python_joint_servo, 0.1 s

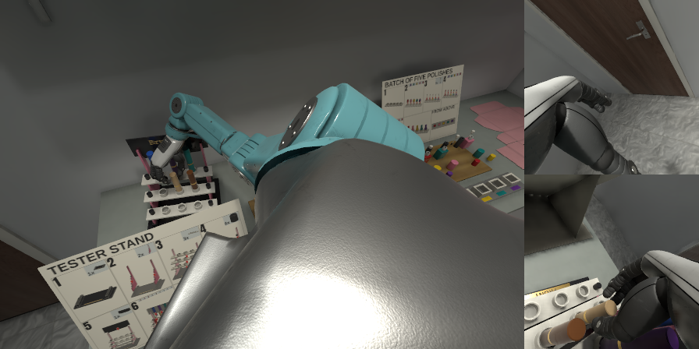R joints 28 30 15 59 55 -89 -86, 462 -441 178, 4 -3 -100, 50 86 -1, 29, tips 15 24 124, 21 69 125, 4 69 125. L joints 75 43 -36 119 61 -115 51, 443 235 552, 0 0 -100, -100 0 0, 96, tips 15 12 123, 21 -106 124, 4 -106 125. Torso joints 497. Base. Head -71 50. Camera 47 -73 750, 21 -61 -76, -95 -32 0
right.servo_j([0.495, 0.531, 0.254, 1.022, 0.966, -1.555, -1.506])
right.gripper.move(0.029)
right.move_thumb(0.015, 0.024, 0.124)
right.move_index(0.021, 0.069, 0.125)
right.move_middle(0.004, 0.069, 0.125)
left.servo_j([1.301, 0.756, -0.620, 2.080, 1.068, -2.009, 0.891])
left.gripper.move(0.096)
left.move_thumb(0.015, 0.012, 0.123)
left.move_index(0.021, -0.106, 0.124)
left.move_middle(0.004, -0.106, 0.125)
torso.move(0.497)
base.move(0.000, 0.000, 0.000)
head.move(-1.240, 0.864)

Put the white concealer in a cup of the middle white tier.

right.servo_j([0.466, 0.546, 0.277, 1.125, 0.981, -1.610, -1.440])
right.gripper.move(0.030)
right.move_thumb(0.015, 0.023, 0.124)
left.servo_j([1.301, 0.755, -0.620, 2.082, 1.068, -2.010, 0.893])
